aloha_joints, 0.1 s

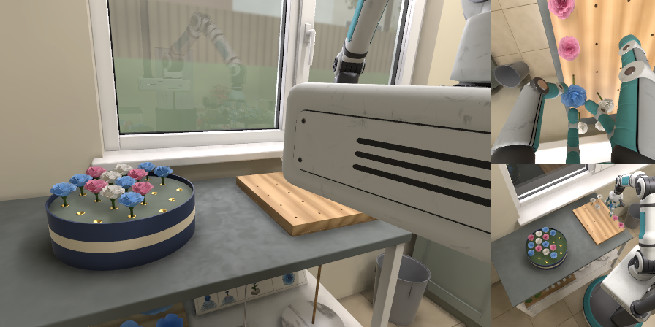R joints 41 46 91 5 43 -57, 518 -373 151, 4 4 -100, 97 22 5, 39, tips 0 -27 146, 100 -33 139, 17 24 146, -15 21 146, -102 -33 138. Torso joints 767. Base. Camera 8 370 347, 76 -59 -28, -61 -79 3
[0.707, 0.805, 1.580, 0.080, 0.750, -0.989, 0.25, 0.000, -0.027, 0.146, 0.100, -0.033, 0.139, 0.017, 0.024, 0.146, -0.015, 0.021, 0.146, -0.102, -0.033, 0.138, 0.767, 0.000, 0.000, 0.000]

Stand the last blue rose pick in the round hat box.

[0.704, 0.748, 1.594, 0.076, 0.794, -0.982, 0.15, 0.000, -0.022, 0.144, 0.093, -0.031, 0.143, 0.014, 0.018, 0.144, -0.012, 0.018, 0.145, -0.100, -0.032, 0.140, 0.767, 0.000, 0.000, 0.000]
